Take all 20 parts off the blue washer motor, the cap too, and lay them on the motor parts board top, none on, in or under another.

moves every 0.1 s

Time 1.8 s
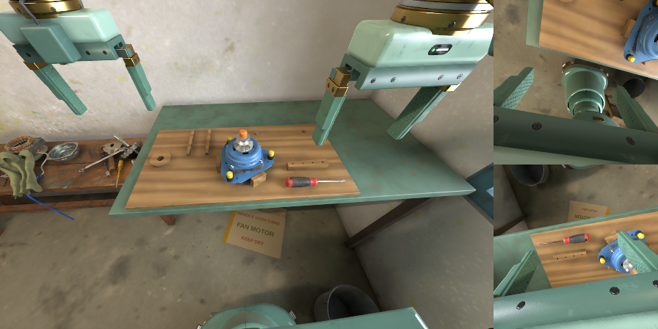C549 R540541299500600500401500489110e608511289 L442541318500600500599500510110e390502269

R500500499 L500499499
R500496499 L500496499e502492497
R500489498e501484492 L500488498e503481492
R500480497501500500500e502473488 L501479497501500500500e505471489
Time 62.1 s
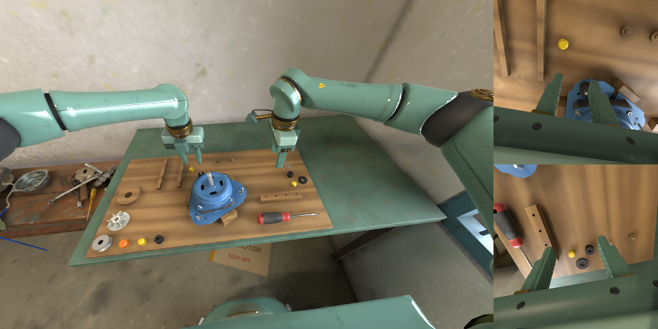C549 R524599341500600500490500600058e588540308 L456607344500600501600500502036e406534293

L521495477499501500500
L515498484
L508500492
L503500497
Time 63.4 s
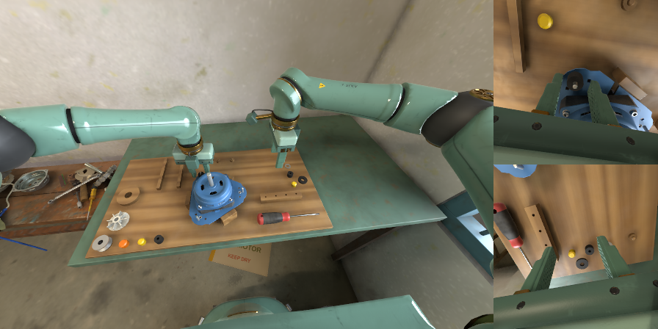C549 R524599341500600500490500599058e588540308 L461617338500600499600500501036e408538294

hold
hold
hold
L500499500500500500464
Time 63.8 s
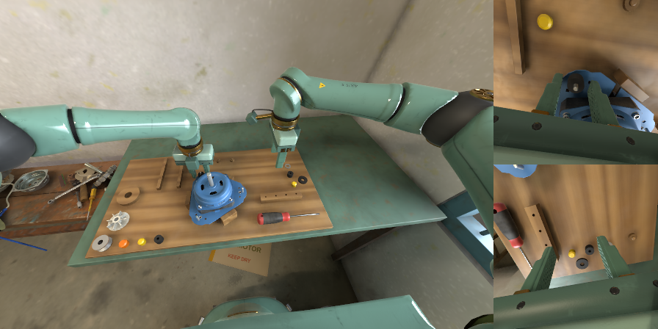C549 R524599341500600500490500600058e588540308 L461618338500600500600500501036e408538294

hold
hold
hold
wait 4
L500489499
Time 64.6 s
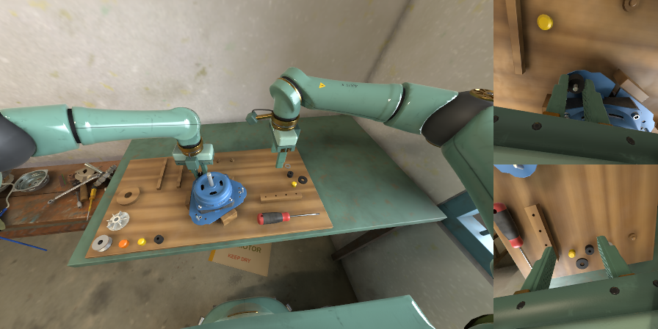C549 R524599341500600500490500599058e588540308 L461617338500600500600500501021e408538294

L500478499
L501470500
L501471503
L500483510
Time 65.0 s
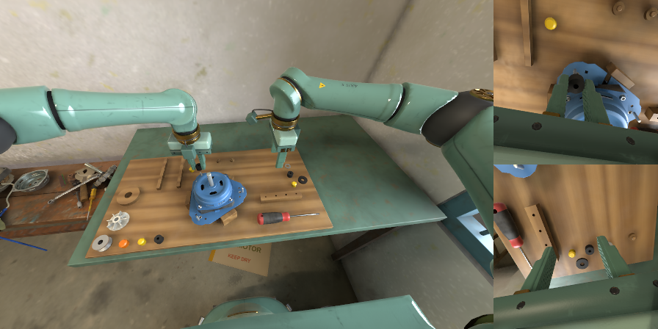C549 R524599341500600500490500600058e588540308 L461606339500600500600500501021e407532293

L499499517
L499514527
L498524533501499500500
L498532528
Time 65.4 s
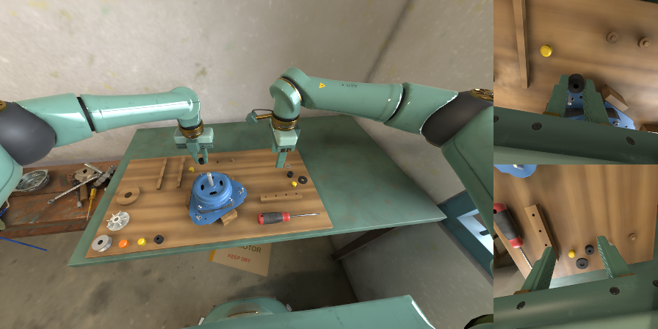C549 R524599341500600500490500599058e588540308 L461613351500600499600500502021e414538296

R500500498 L499534518
R500501490 L500529508
R501503481 L500523502
R501506469 L500517500
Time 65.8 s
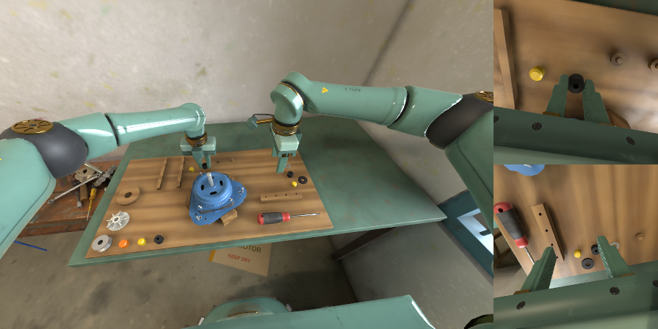C549 R524600336500600500490500600058e590541307 L461625354500600500600500502021e420547298

R501509459 L500511499
R502511454 L500505499
R501511452 L500502499
R501510454
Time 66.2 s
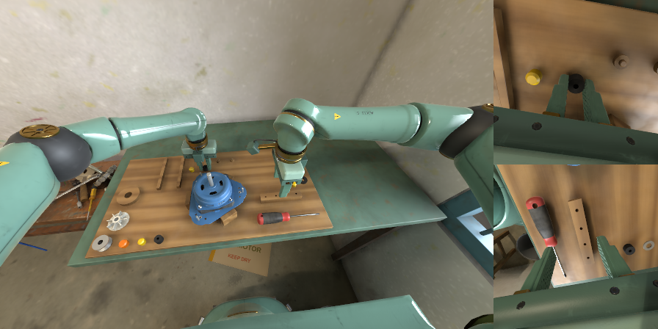C549 R524605317499600500490500599058e595544305 L460627354500600500600500502021e420549298

R501509457500500499500
R501508465
R501505476
R500502488
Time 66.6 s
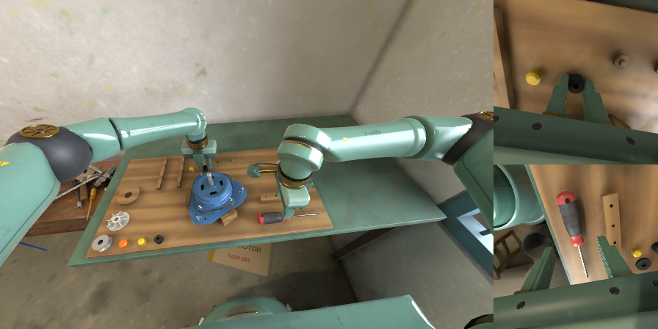C549 R524607304500600501490499599058e597547304 L461627354500600500600500502021e420549298

hold
R500500499
hold
R500501499 L500499500500500500514
R499508499 L500499500500500500513
